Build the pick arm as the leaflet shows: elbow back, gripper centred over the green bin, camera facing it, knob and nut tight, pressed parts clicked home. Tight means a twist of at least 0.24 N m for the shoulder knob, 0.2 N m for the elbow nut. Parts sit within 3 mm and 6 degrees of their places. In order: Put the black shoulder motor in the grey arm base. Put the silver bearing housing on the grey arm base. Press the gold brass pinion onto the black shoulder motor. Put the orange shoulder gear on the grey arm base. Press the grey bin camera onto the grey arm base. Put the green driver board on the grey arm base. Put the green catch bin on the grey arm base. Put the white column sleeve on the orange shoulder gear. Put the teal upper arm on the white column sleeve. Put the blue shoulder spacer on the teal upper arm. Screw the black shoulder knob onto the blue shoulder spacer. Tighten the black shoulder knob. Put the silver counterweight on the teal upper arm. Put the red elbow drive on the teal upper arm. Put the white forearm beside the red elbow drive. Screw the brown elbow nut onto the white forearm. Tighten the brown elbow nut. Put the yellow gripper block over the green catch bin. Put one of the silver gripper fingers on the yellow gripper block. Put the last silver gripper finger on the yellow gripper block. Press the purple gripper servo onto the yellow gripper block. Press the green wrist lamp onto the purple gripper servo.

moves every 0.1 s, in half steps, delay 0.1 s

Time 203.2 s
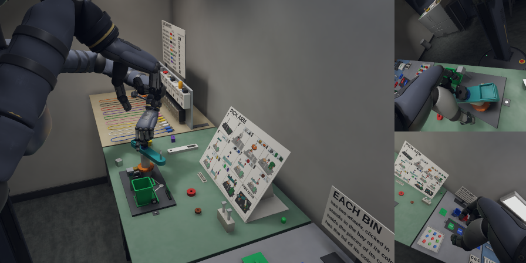C528 R473560390500600500593500537023t514521624i515574625m506543574r490540566l479539559e429563324 L449658522500600500537500593060t515504625i515402626m506456574r490459565l478461559e394590577

L511502530r500501501
L498500527
L488500528502500500500
L487500532i501505501
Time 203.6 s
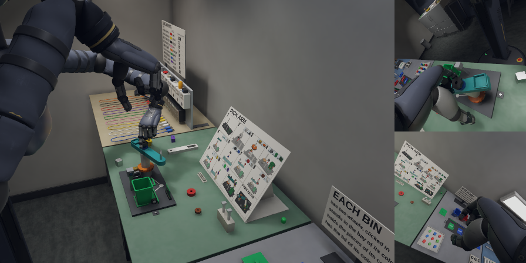C528 R473560390500600500593500537023t514521624i515574625m506543574r490540566l479539559e429563324 L450658528500600500537500593063t515504625i514395624m506456574r490460566l478461560e393589578

L494500536i501508502
L508502535i501510502
L521502526i499510502
L530500513i498510502
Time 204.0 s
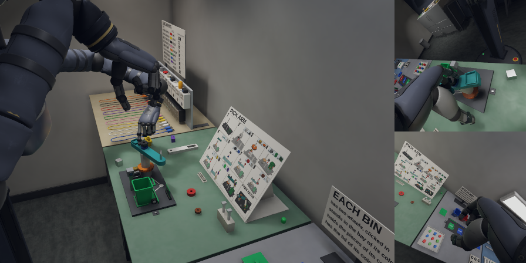C528 R473559390500600500593500537023t514521624i515574625m506543574r490540566l479539559e429563324 L450658535500600500537500593060t515504625i518401625m506456574r490460566l478461560e392589578

L533498502i497506501
L530498489i497502500
L523500482i499496499
L512500474i499493499
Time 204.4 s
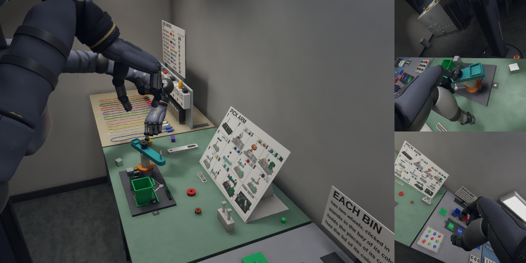C528 R474560390500600500593500537023t514521624i515574625m506543574r490540566l479539559e429563324 L456658533500600500537500593057t515504625i515408626m506456574r490460566l478461560e397590576

L503500470i500492499e513498495
L491500469i501490498
L479500470i501489498
L467502481i502488497
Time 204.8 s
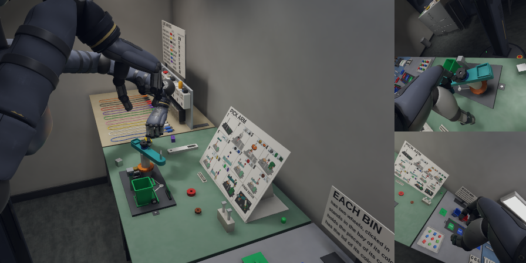C528 R474560390500600500593500537023t514521624i515574625m506543574r490540566l479539559e429563324 L457658528500600500536499593059t515504625i512405626m506456574r490460566l478461560e398590575

L459502493i504491498
L463502509
L472500521i504501501
L486500528i502503501
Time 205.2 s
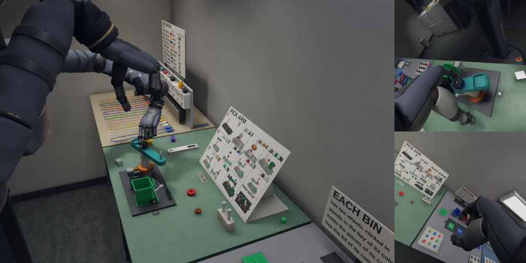C528 R473559390500600500593500537023t514521624i515574625m506543574r490540566l479539559e429563324 L449658528500600501537499593064t515504625i516394623m506456574r490460566l478461560e392589578

L497500530i501506502
L508500525i500507501
L517500521i499508502
L526500514i499509502
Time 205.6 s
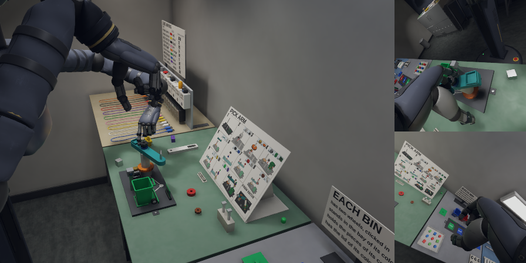C528 R473560390500600500593500537023t514521624i515574625m506543574r490540566l479539559e429563324 L450658534500600501537500593062t515504625i519397624m506456574r490460566l478461560e392589578

L532500507i496508502
L535500494i494506501
L532500480i494502500
L518500471i496499499
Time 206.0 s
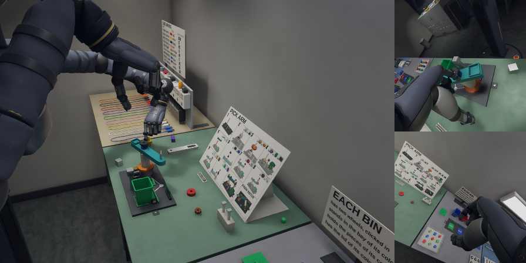C528 R474560391500600500593500537023t514521624i515574625m506543574r490540566l479539559e429563324 L456658534500600500537500593057t515504625i516408627m506456574r490460566l478461560e397590576

L504498466i497496499e513498495
L488498468i498494498
L477498473i500491498
L469500483i502489498
